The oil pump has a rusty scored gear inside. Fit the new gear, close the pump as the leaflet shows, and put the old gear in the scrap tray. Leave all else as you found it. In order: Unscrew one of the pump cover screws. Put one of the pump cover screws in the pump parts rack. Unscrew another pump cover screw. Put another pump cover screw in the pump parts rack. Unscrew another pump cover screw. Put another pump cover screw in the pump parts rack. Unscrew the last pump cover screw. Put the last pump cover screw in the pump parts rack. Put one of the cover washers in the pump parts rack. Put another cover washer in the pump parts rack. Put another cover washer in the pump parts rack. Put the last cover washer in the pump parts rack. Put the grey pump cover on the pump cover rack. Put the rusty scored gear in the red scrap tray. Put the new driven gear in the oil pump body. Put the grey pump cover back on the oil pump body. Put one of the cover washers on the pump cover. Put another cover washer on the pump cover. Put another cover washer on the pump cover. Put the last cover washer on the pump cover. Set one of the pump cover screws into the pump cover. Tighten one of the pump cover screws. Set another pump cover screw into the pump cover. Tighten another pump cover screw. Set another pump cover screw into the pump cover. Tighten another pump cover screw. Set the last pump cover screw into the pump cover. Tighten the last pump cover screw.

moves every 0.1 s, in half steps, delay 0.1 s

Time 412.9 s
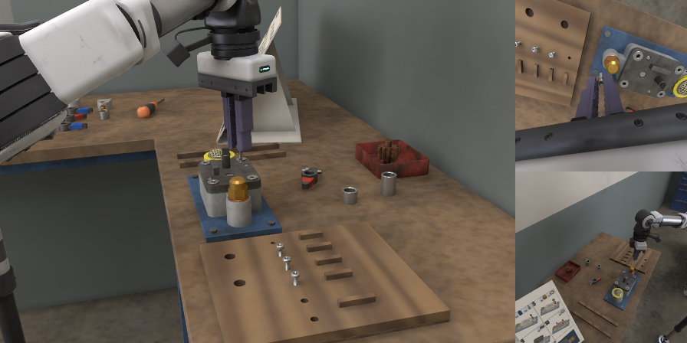C521 R490562433501600499428501569010e446525357

R452512551502468501500
R457522548502468501500
R471532531500474500500e522512510
R486540515500482500500e510518503
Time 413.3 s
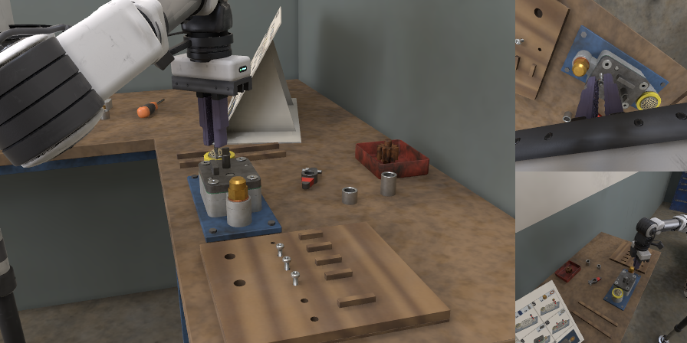C521 R480567444500600500413501549010e454527360

R495536505500490500500
R499530502
R500520500
R501512498
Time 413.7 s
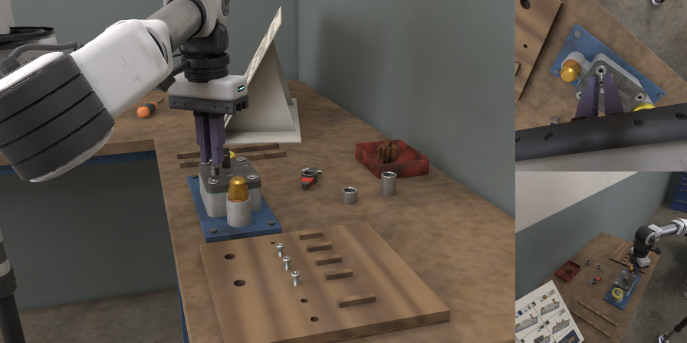C521 R480573445500600500410500545010e455531360

hold
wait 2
R500502500
R500506500
R500508500
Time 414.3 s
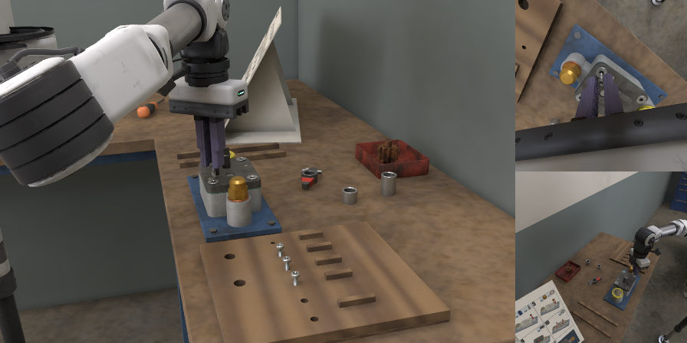C521 R480574445500600500411501545010e454531360

R500508500
R500506500
R500506500
hold
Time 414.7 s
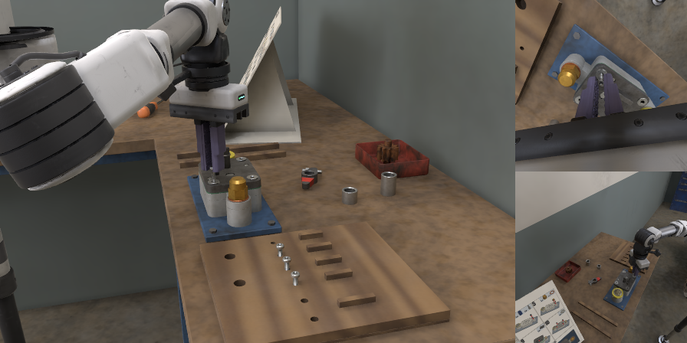C521 R480575445500600500411501545010e454532359

hold
hold
R500502500
R500506500
R498508499
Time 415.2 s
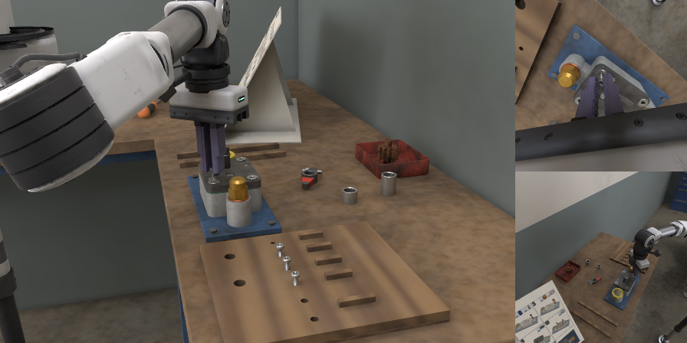C521 R480576445500600500411501545010e454532359

R498506499
R498506499
R500508500
R500508500
